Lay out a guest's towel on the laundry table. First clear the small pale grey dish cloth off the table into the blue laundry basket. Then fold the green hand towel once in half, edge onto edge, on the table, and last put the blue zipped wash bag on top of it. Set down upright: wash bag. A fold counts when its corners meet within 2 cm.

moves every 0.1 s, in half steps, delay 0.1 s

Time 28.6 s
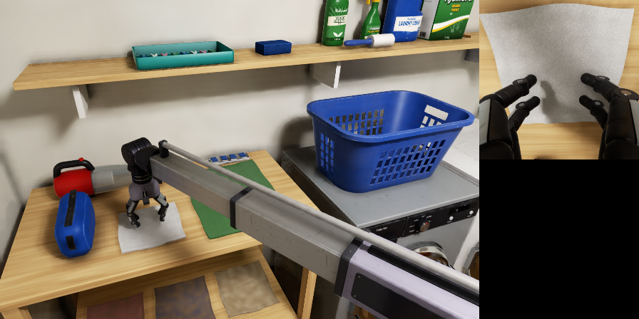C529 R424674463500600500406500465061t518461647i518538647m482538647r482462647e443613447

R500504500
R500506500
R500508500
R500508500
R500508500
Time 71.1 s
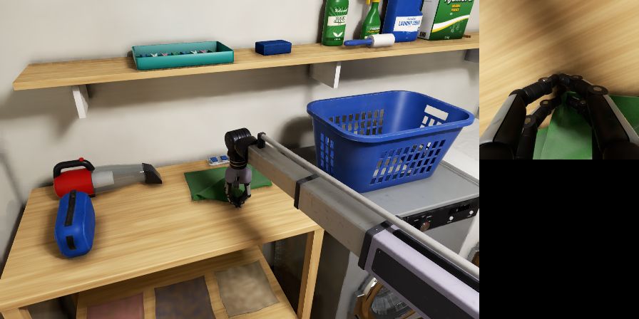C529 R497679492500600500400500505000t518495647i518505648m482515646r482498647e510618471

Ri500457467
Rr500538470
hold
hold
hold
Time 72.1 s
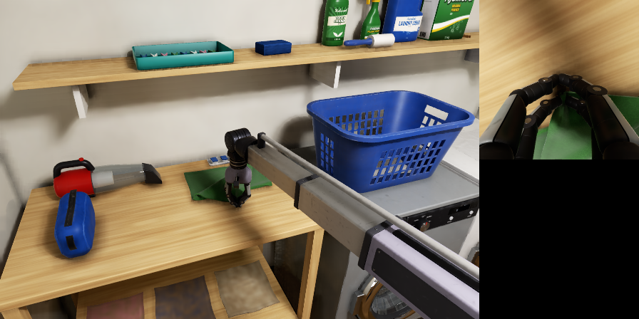C529 R497679492500600500400500505000t518496647i518505648m482515646r482498647e510617471

hold
hold
hold
hold
R502500501507500503500
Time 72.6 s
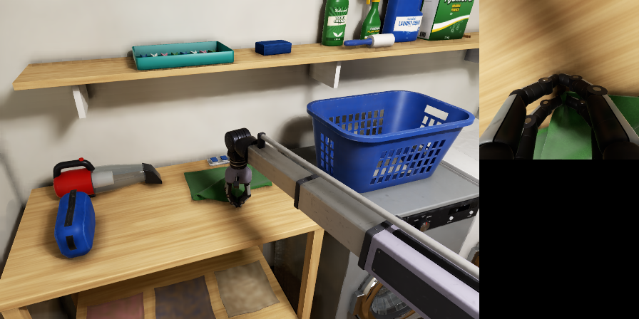C529 R497679492500600500400500505000t518496647i518505648m482515646r482498647e510617471

R502498501514498509500
R501496503522498515500
R498494504527498518500
R497488507530498521500
R491482514532496522500
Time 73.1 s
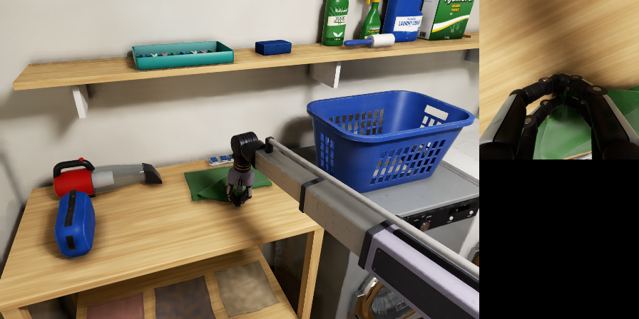C529 R497677493487598518401486503000t518496647i518505648m482515646r482498647e518618461

R486476524532494520500
R480472532532492517500
R473474542527490513500
R467478551522488509500
R461486554518486504500
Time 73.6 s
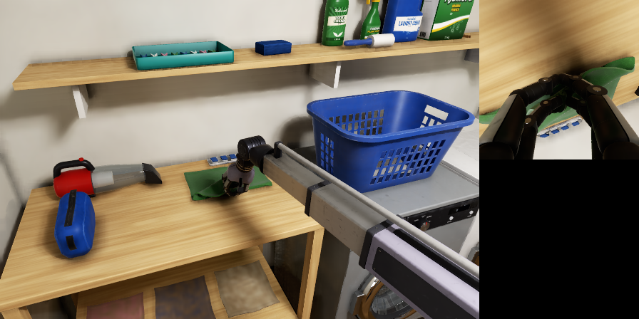C529 R491671503472588540404474490000t518496647i518505648m482515646r482498646e520617457

R456490554513486500500
R454494553509486495500
R452496553508486493500
R450498549506484492500
R446502547504484491500
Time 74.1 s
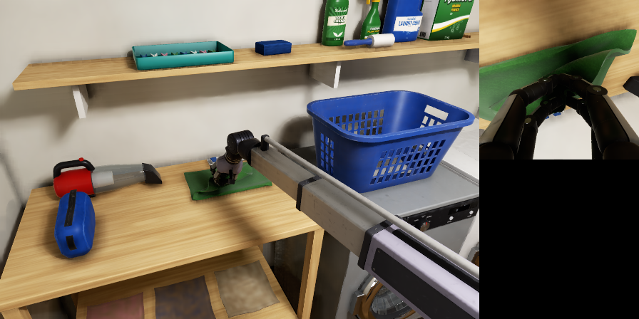C529 R478670517470585543405479475000t518496647i518505648m482515646r482498646e510617469

R446504543504484491500
R442504541503482490500
R440506538501482489500
R439508535499482488500
R442510528497484488500
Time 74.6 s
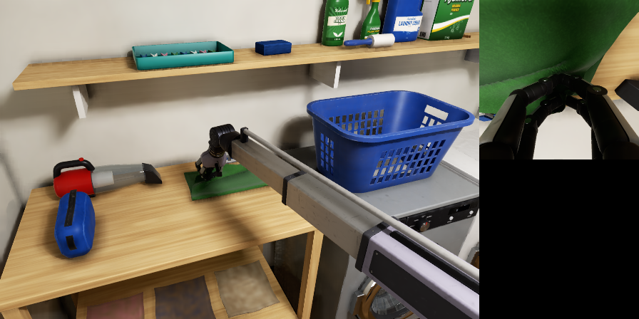C529 R464671527472587540409488461000t518496647i518505648m482515646r482498646e495617482

R450510520495486487500
R462508515496490489500
R476506508496494494500
R488504503497496496500
hold
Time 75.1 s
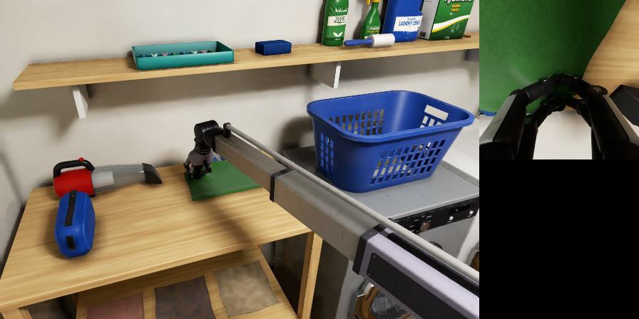C529 R455673531476591535412494454000t518496647i518505648m482515646r482498646e484617489

hold
hold
hold
Rt500525483i500462472m500464479r500533475
Rt500507493i500484488m500482491r500512490
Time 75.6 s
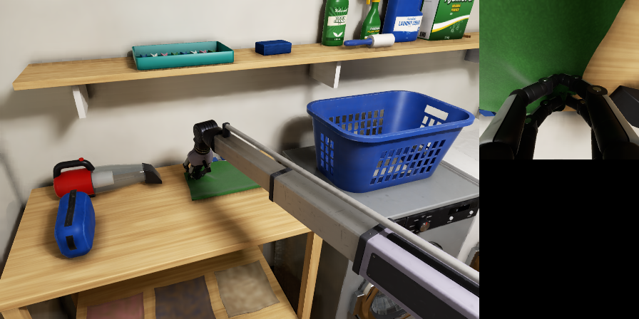C529 R455673531476591534412494453000t518496647i518505648m482515646r482498646e484617489

Rt500485499i500512498m500504499r500484499
Rt500482500i500523499m500513501r500475500
Rt500480502m500516502r500474501
Rt500488501i500516501r500483501
Rm500504500r500494500
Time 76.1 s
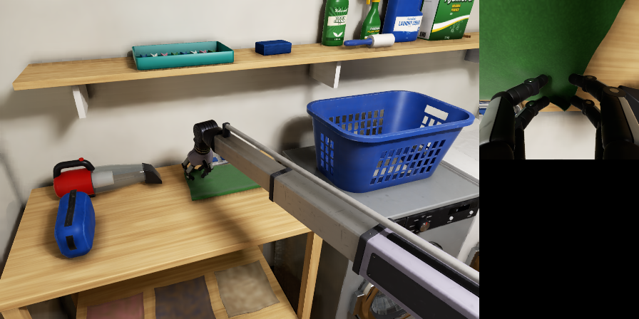C529 R455673531476591535412494453035t518474647i518525646m482528647r482472646e484617489

hold
Rm500499500r500501500
hold
hold
R500494500
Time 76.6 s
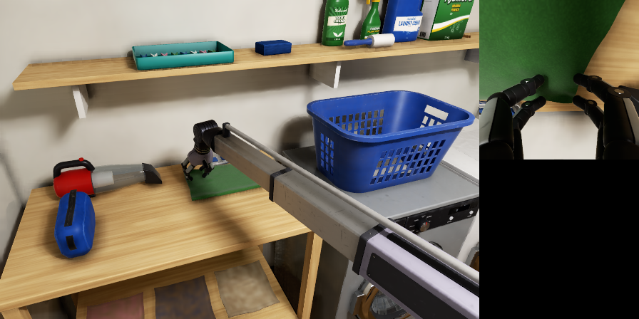C529 R455673531476591535412494453039t518472647i518528646m482528647r482472646e484617489

R500482500e500482500
R500464500e501466498
R500452500e501456498
R500448500e501452498
R500456500e500456500
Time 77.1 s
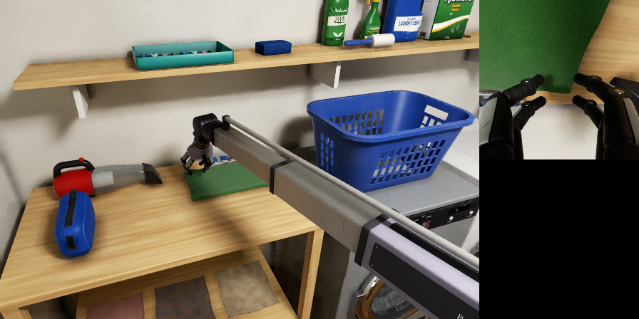C529 R455665531476591535412494453039t518472647i518528646m482528647r482472646e484609489

R500472500e500472500
hold
hold
hold
hold
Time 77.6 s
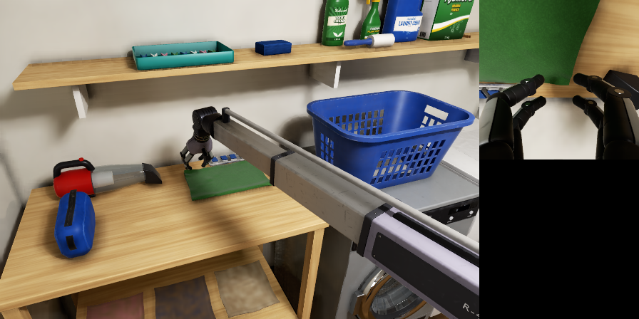C529 R455661531476591534412494453039t518472647i518528646m482528647r482472646e484605489

R499494484504514506500t500497500i500502500m500502500r500498500
R497486465509530513500t500492500i500508500m500508500r500492500
R496476445514546522500t500487500i500513500m500513500r500487500
R493470437515554529500t500484500i500517500m500517500r500483500
R491466431515560538500t500483500i500518500m500518500r500482500
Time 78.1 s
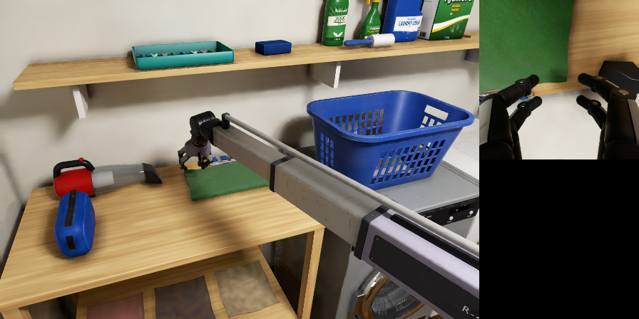C529 R454657522476584549403484480064t518459647i518540647m482539647r482460646e484605472

R486460427514562545500t500482500i500519500m500519500r500482500
R485460430512560548500t500484500i500519500m500519500r500482500
R479462437508560553500t500481500i500518500m500519500r500482500
R475466446504556555500t500483500i500517500m500517500r500483500
R471468450501554558500t500490500
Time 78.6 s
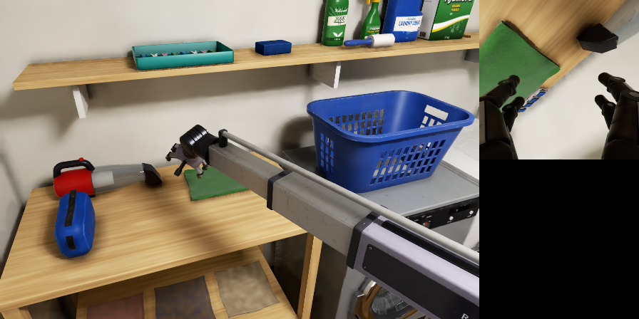C529 R449647505474568569421444526123t518430647i518569647m482569647r482431647e482605444

R466470455497552561500t500496500
R466474459495548562500m500501500
R463476462494546564500
R462476464491546565500
R460478463491544565500
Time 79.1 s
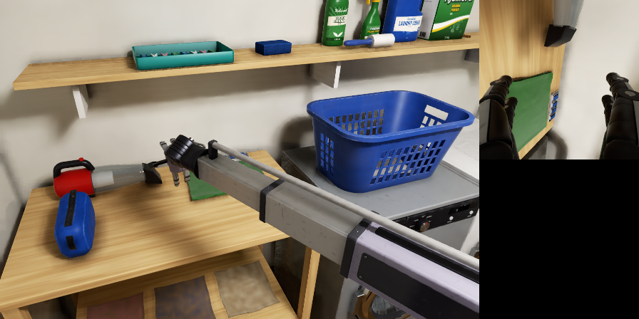C529 R440640495472556578479417552126t518426647i518574647m482574647r482426647e475605430

R458478462490542566500
R455478460490540566500
R448480460488538567500
R435484451485538568500
R423488443483538567500
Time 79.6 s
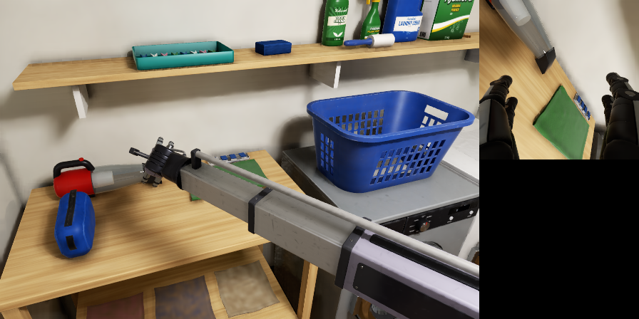C529 R427634484471547583547431556126t518426647i518574647m482574647r482426647e465605418

R405494434481534562500
R393502428480530555500
R385508425478528545500
R384512426479524539500
R384516426479522534500
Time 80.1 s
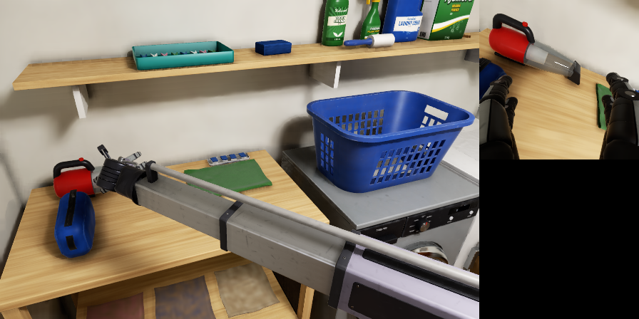C529 R400635466471548583584471546126t518426647i518574647m482574647r482426647e439605403

R385518429479520530500
R394516434482518524500
R410514443483514521500
R432510456488512516500
R452508470492508512500
